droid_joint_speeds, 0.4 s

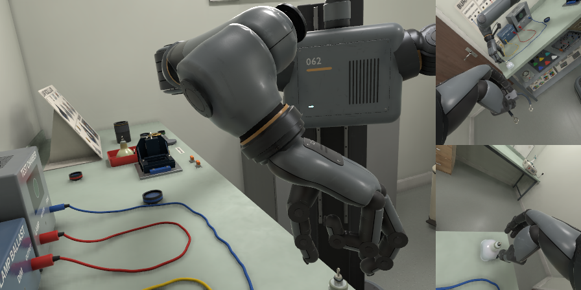R joints 82 47 -67 67 118 -70 -51, 674 -99 105, 0 0 -100, 10 99 0, 40, tips 17 18 123, 26 76 124, 6 75 124, -13 40 66. L joints 40 65 -2 114 101 -94 -15, 514 232 228, 0 -1 -100, -42 91 0, 15, tips 17 -31 123, 25 -62 125, 6 -62 125, -14 -43 56. Torso joints 580. Base. Camera 999 -151 322, -94 -19 -26, -17 98 -10

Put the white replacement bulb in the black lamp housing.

[-0.14, 0.01, 0.00, 0.08, -0.05, 0.12, -0.03, 0.58, 0.000, 0.000, 0.000, 0.000, 0.000, 0.000, 0.000, 0.000, 0.000, 0.000, 0.000, 0.000, 0.00, 0.00, 0.00, 0.00, 0.00, 0.00, 0.00, 0.99, 0.000, 0.000, 0.000, 0.000, 0.000, 0.000, 0.000, 0.000, 0.000, 0.000, 0.000, 0.000, 0.000, 0.000, 0.000, 0.000]
